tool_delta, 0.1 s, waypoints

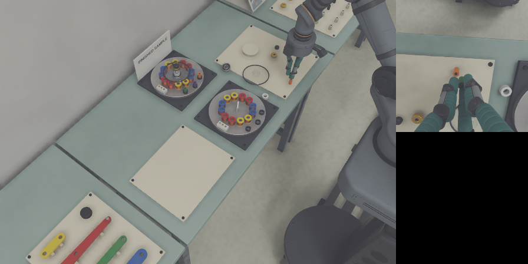R 352 1105 995, 0 100 0, 15 0 -99, 11. Base. Camera 2035, -2 84 55, 100 2 0

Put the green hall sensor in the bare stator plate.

R479522498499500500495 B500499500
